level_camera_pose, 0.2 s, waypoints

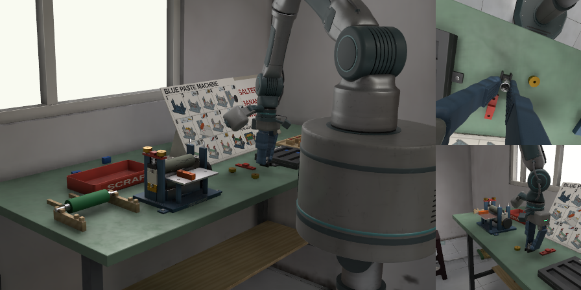R 158 488 1745, -5 100 -7, -63 -9 -77, 16. Camera 533, 1 24 97, 100 -2 0
R540622686495600493437491423016

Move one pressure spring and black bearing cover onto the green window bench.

R541627687495600494437492423011
